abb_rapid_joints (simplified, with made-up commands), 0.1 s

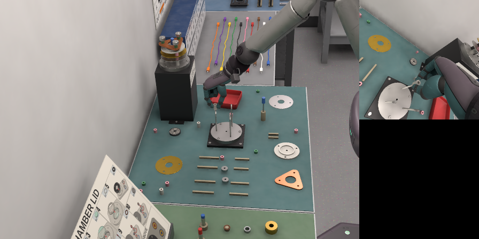R joints 6 35 -4 103 51 9 -57, 607 -50 145, 0 0 -100, 100 1 0, 0, tips 16 36 124, 16 58 125, 7 45 63, -10 43 56, -22 42 51. Torso joints 755. Base. Camera 308 1378 1180, 23 -77 -60, -97 -23 -8
MoveAbsJ [5.9,34.5,-3.7,102.6,51.2,9.4,-57.0], v10, fine, tool0;
g_MoveTo 0.4;
Set_thumb [15.8,35.9,124.1];
Set_index [15.9,57.5,125.2];
Set_middle [6.5,45.0,63.1];
Set_ring [-10.3,42.6,55.6];
Set_little [-21.8,41.5,51.1];
Set_torso [755.0];
Set_base [0.0,0.0,0.0];

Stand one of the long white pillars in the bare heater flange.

MoveAbsJ [6.6,35.0,-2.7,102.5,51.5,8.8,-57.6], v40, fine, tool0;
g_MoveTo 0.0;
Set_thumb [17.9,49.4,119.8];
Set_index [18.1,43.7,120.2];
Set_middle [6.5,44.9,63.0];
Set_ring [-10.4,42.9,55.2];
Set_little [-21.3,41.1,51.5];
Set_base [-0.1,0.0,0.0];
